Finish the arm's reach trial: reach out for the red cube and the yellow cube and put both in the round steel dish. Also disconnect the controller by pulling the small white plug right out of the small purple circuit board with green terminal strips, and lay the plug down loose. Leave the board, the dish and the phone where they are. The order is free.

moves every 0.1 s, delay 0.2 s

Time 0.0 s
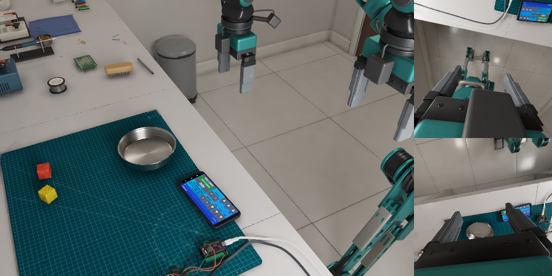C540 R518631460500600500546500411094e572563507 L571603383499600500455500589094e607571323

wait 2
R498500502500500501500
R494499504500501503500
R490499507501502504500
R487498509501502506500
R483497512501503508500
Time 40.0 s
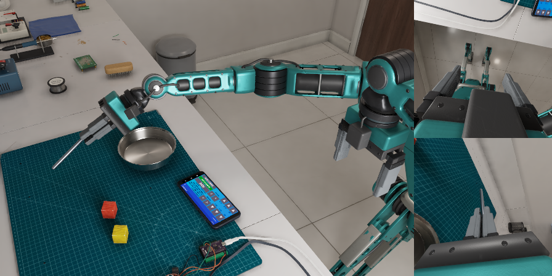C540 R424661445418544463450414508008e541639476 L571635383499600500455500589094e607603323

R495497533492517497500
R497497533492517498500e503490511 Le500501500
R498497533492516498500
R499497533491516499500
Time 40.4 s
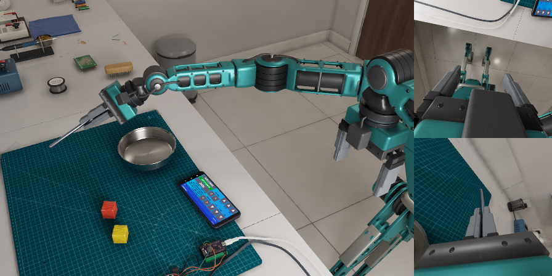C540 R421659459412544480452418531008e542636480 L571635383499600500455500589094e607603323

R499498533491516500500
R499497533491516500500
R499496531490516501500
R500496530490516503500
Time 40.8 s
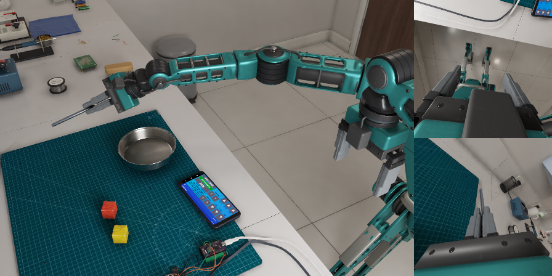C540 R420658473410543495461424552008e543633483 L571635383499600500455500589094e607604323

R500496529490515503500
R501496530490515503500
R502497530490515503500
R504498529490515504500
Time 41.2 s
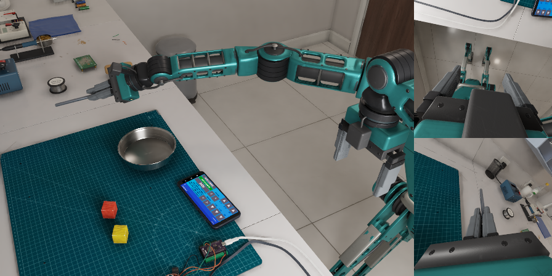C540 R420656487409540511479432570008e544632485 L571635383499600500455500589094e607604323

R505498529490515504500
R506498529490515504500
R508499529490515504500
R508500529490515504500
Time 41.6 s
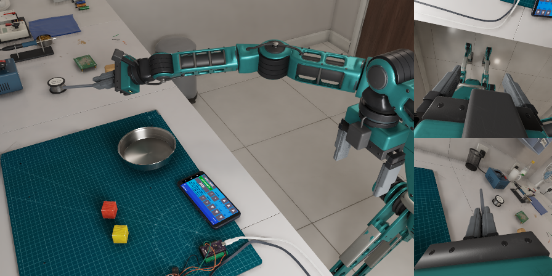C540 R422655500411537526500444583008e545632488 L571635383499600500455500589094e607604323

R510501529490515504500
R512502529490515505500
R513501530490515505500
R513503529490515504500
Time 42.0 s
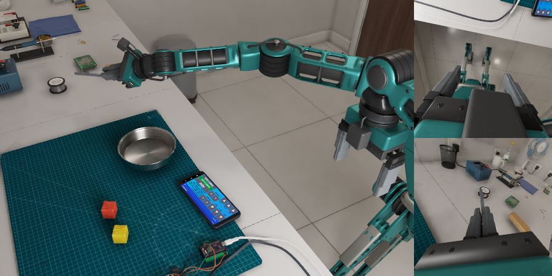C540 R427656513416537540523458588008e547633492 L571635383499600500455500589094e607604323

R514504531491515504500
R515505532491515505500
R517506534491515505500
R519507535492515504500
